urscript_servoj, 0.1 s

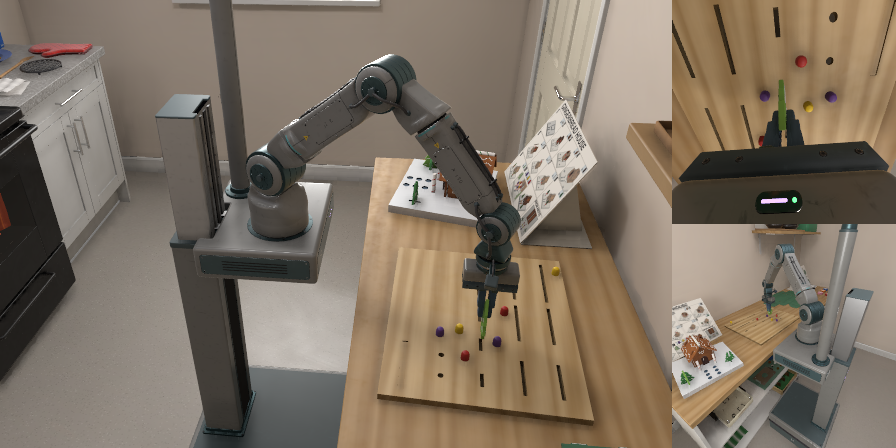R joints 24 42 -2 96 2 42 65, 552 -237 100, 0 0 -100, -100 5 0, 6. Torso joints 602. Base. Camera 359 -1272 984, -10 83 -55, 99 11 -1
servoj([0.4194, 0.7390, -0.0406, 1.6689, 0.0380, 0.7349, 1.1423])
rq_move(240)
set_torso([0.602])
set_base([0.000, 0.000, 0.0000])

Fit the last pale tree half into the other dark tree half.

servoj([0.3890, 0.6664, -0.0310, 1.7262, 0.0248, 0.7500, 1.1272])
rq_move(246)
set_base([0.000, 0.000, 0.0002])
